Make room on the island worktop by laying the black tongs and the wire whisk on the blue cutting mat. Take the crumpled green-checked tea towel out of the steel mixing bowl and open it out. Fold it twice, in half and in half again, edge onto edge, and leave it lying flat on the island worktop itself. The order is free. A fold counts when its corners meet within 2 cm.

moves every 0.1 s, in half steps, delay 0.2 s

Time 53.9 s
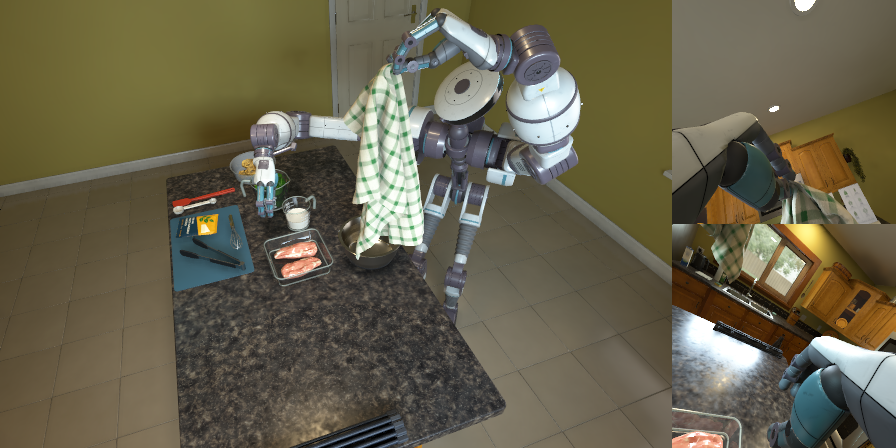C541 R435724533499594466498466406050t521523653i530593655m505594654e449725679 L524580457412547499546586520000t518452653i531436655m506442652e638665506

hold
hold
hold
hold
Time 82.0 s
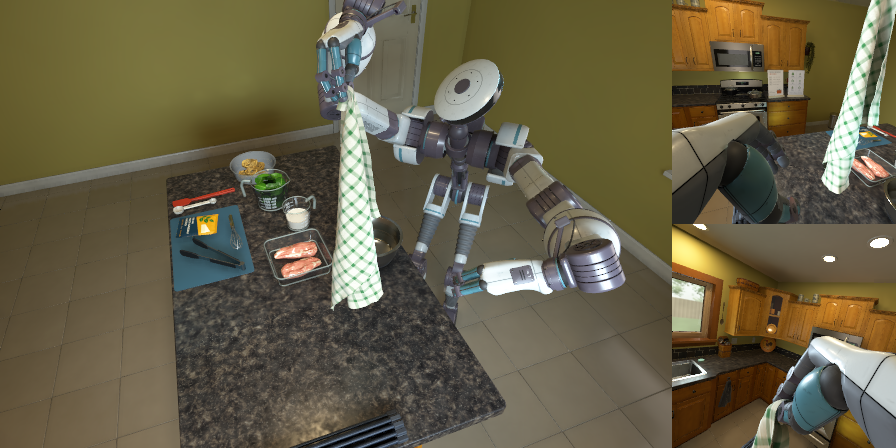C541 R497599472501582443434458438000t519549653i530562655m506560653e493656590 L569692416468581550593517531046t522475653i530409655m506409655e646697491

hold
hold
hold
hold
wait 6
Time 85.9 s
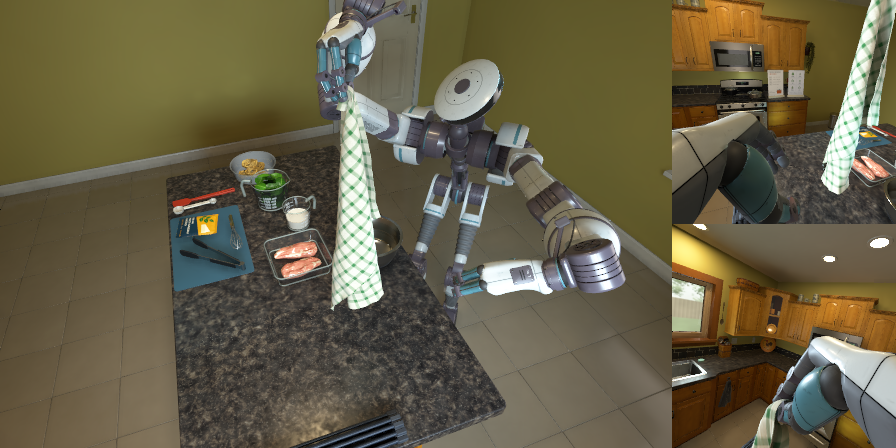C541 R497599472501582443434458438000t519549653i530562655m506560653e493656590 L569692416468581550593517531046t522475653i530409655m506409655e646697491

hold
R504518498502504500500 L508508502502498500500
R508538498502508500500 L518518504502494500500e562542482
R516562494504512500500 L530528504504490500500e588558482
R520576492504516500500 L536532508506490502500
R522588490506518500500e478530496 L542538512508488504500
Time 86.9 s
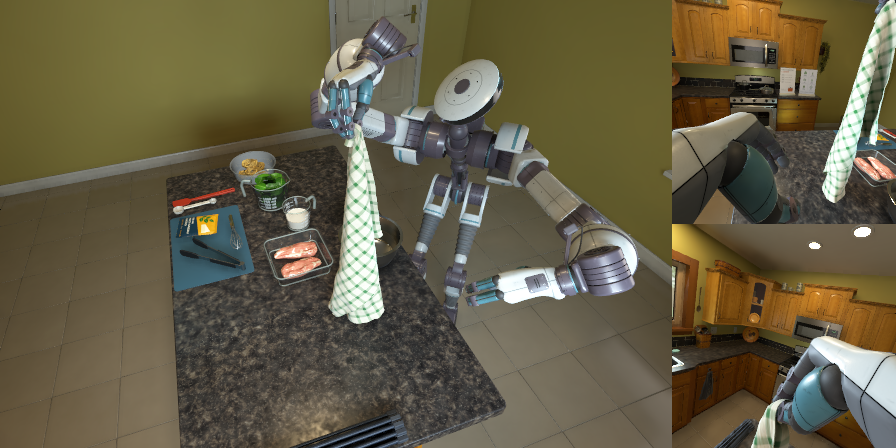C541 R503625470491584447423461450000t519549653i530562655m506560652e485666589 L580703420461577550588516545046t522475653i530409655m506409655e677718488

R558566478506504500500e510516474 L556552516510484504500
R568554476506496500500e516512470 L554552516510484504500
R576540474504490498500e520510470 L554550516508484502500
R580534474502488498500e524508468 L554550518508484502500
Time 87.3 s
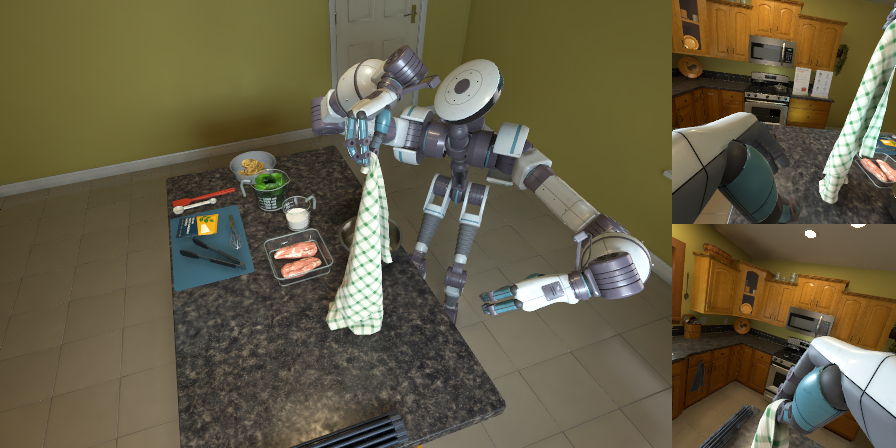C541 R516641465489586450421462451000t520549653i530562655m506560652e486670584 L593715424453573549581514557046t522475653i530409655m506409655e696730492

R582528472502488500500e528506466 L554550518508484502500
R582526472502488500500e530504466 L552552516510484502500
R582528472502488500500e532506464 L550554516510484502500t500501500i500498500m500498500
R580530472502490498500e532508466 L544558516510480504500t500502500
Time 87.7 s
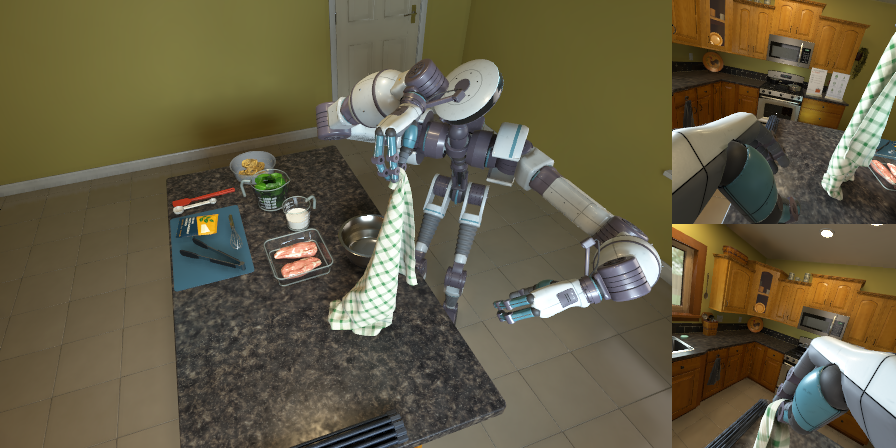C541 R531646460493587451425463445000t519549653i530562655m506560652e492671577 L602724427447571547574512566046t522475653i530409655m506409655e714737499

R580530472502488498500e534506466 L536560516510478504500i500498500
R582528472502488500500e536506466 L526564516512474504500
R582528472502488500500e538506466 L516568516512470504500
R582528472502488500500 L502564514512468506500
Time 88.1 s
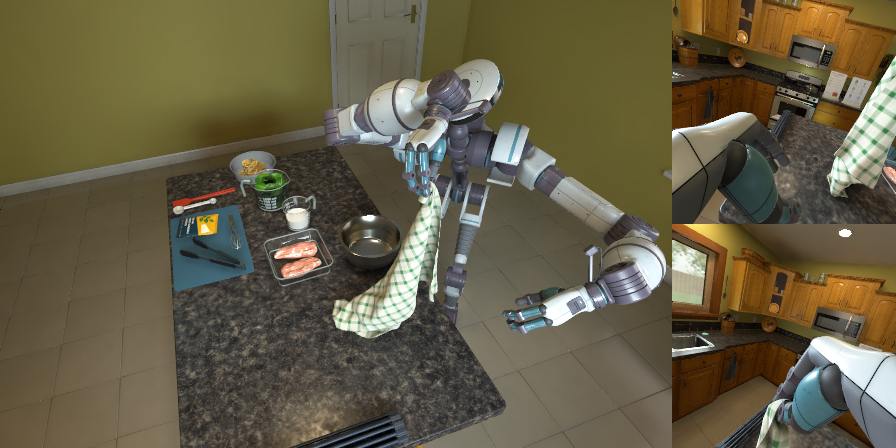C541 R548652454498588452430464439000t519549653i530562655m506560653e499673570 L610736430438566543562508578049t522477653i530407655m506407655e729742509

R580530472502488500500 L492562512512468506500
R578528470500490498500 L486554510510472506500
R574526472500490498500e538506472 L486546508508476504500
R560520480500490500500 L490536506508480502500
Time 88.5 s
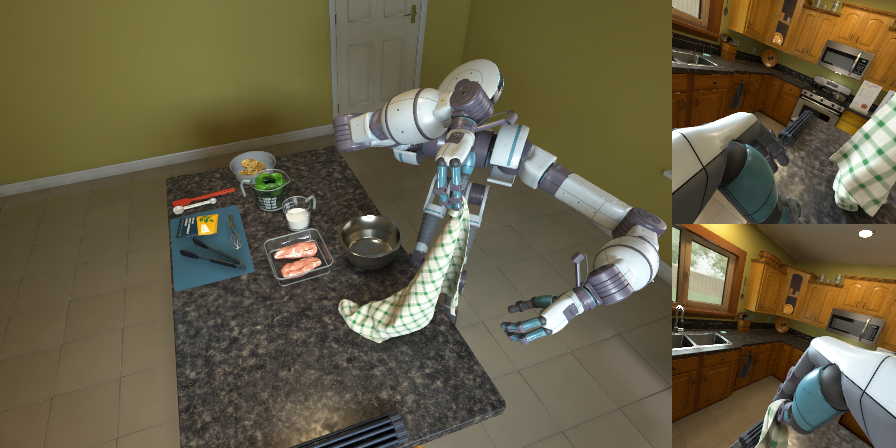C541 R568659447503588453435466432000t519549653i530562655m506560653e508675562 L608750432426559532542502591050t522477653i530407655m506407655e739743517

R542514488 L492526504506486502500
R520508494500496500500 L496514504502492502500
hold
hold
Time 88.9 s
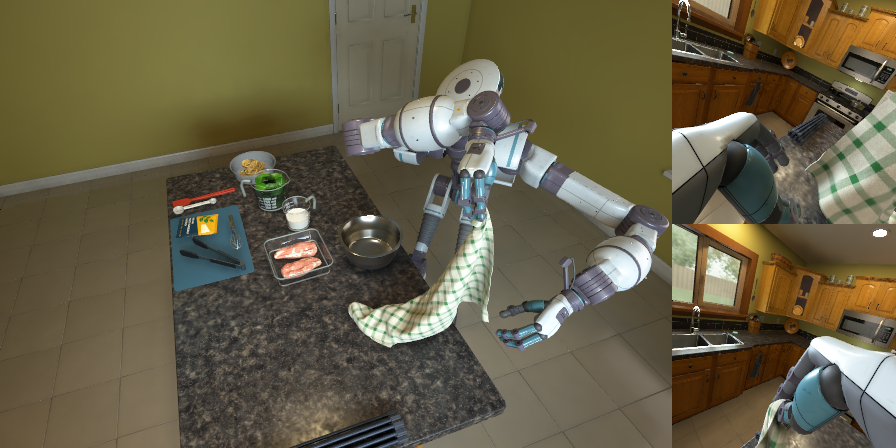C541 R575662445504588453438465430000t519549653i530562655m506560653e513676559 L607754433423557528534500594050t522477653i530407655m506407655e742743519

L498500500
hold
L500500500
hold
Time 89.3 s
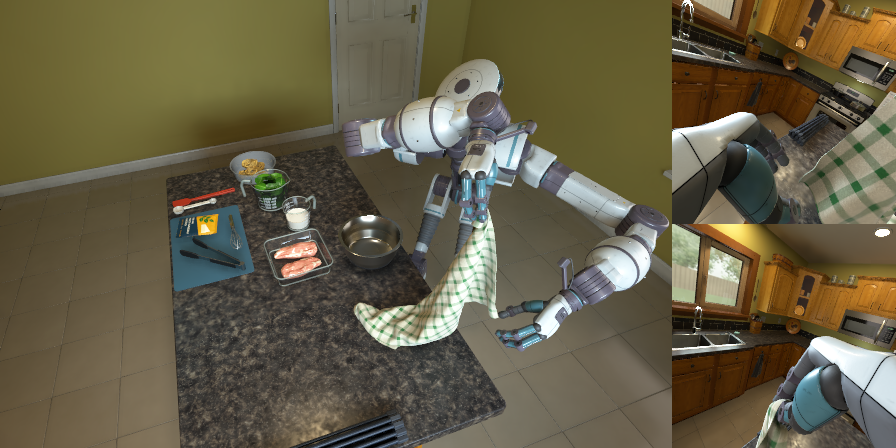C541 R575662445504588453438465429000t519549653i530562655m506560653e512676559 L607755433423557527533500594050t522477653i530407655m506407655e742743519

hold
hold
hold
hold
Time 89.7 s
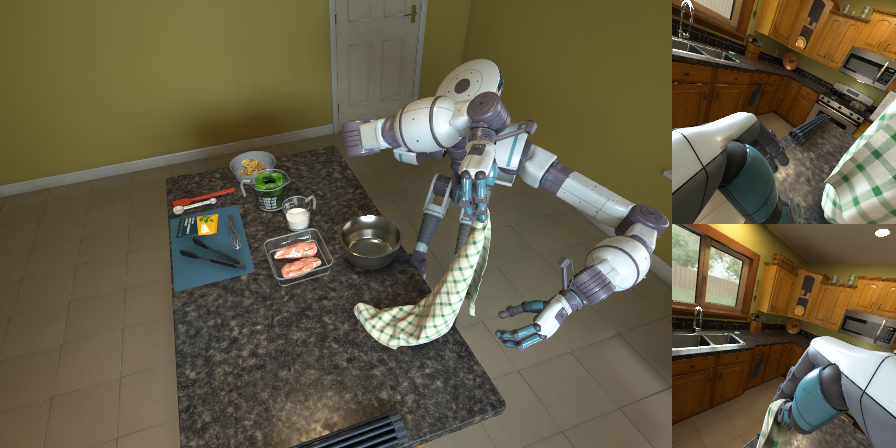C541 R575662445504588453438465429000t519549653i530562655m506560653e512676559 L607755433423557527533500594050t522477653i530407655m506407655e742743519

hold
hold
hold
hold
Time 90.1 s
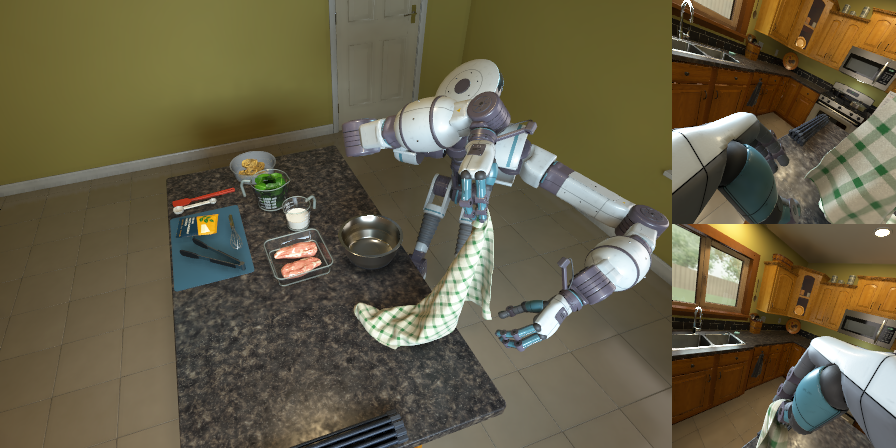C541 R575662445504588453438465429000t519549653i530562655m506560653e512676559 L607755433423557527533500594050t522477653i530407655m506407655e742743519

hold
hold
hold
hold
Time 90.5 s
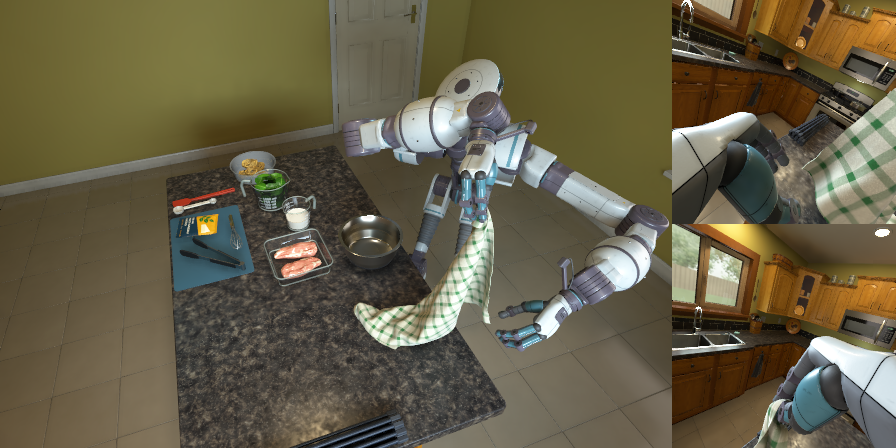C541 R575662445504588453438465429000t519549653i530562655m506560653e512676559 L607755433423557527533500594050t522477653i530407655m506407655e742743519

hold
hold
hold
hold
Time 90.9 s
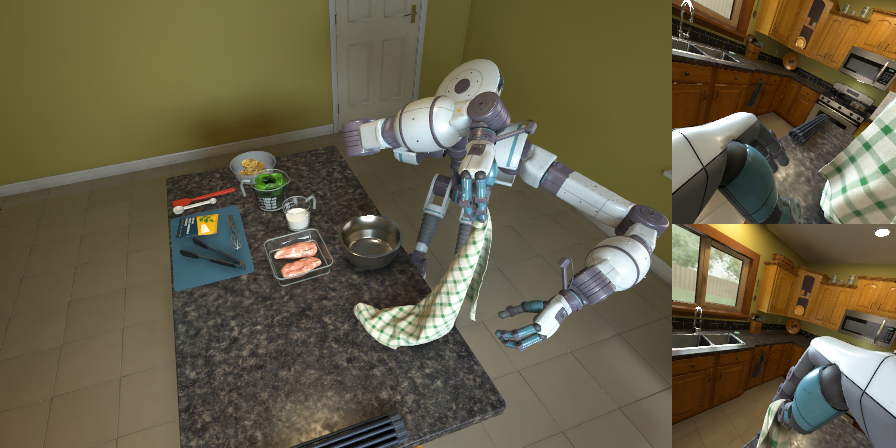C541 R575662445504588453438465429000t519549653i530562655m506560653e512676559 L607755433423557527533500594050t522477653i530407655m506407655e742743519

hold
hold
hold
hold
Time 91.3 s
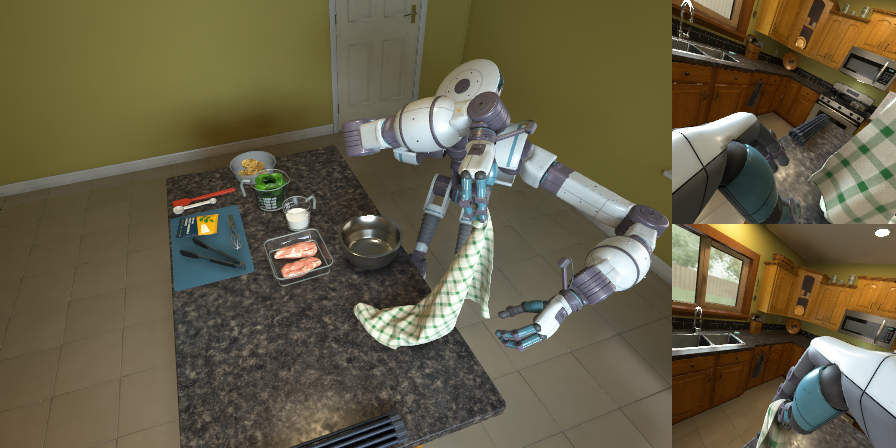C541 R575662445504588453438465429000t519549653i530562655m506560653e512676559 L607755433423557527533500594050t522477653i530407655m506407655e742743519

hold
hold
hold
hold
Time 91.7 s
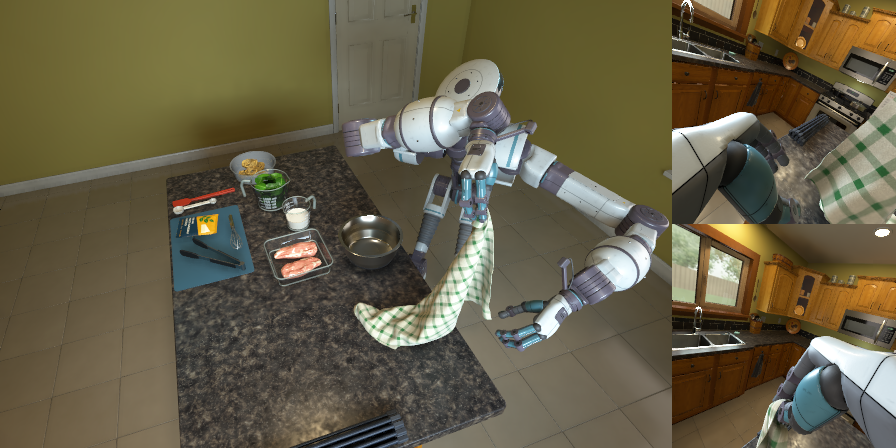C541 R575662445504588453438465429000t519549653i530562655m506560653e512676559 L607755433423557527533500594050t522477653i530407655m506407655e742743519

hold
hold
hold
hold
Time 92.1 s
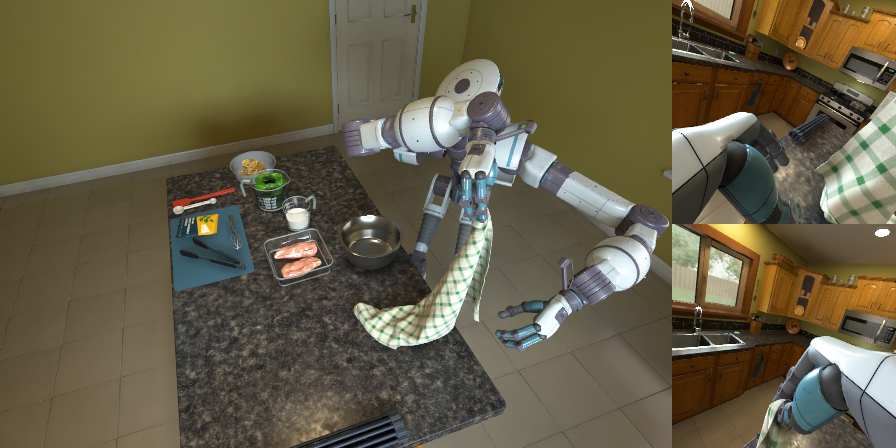C541 R575662445504588453438465429000t519549653i530562655m506560653e512676559 L607755433423557527533500594050t522477653i530407655m506407655e742743519

hold
hold
hold
hold
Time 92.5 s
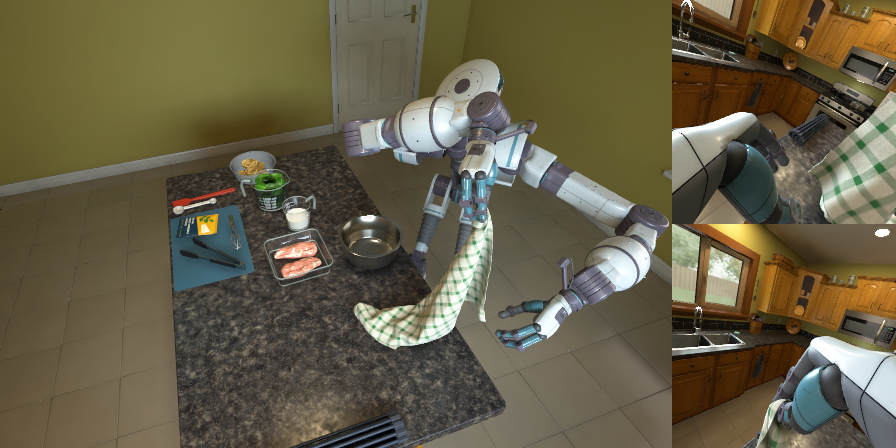C541 R575662445504588453438465429000t519549653i530562655m506560653e512676559 L607755433423557527533500594050t522477653i530407655m506407655e742743519

hold
hold
hold
hold
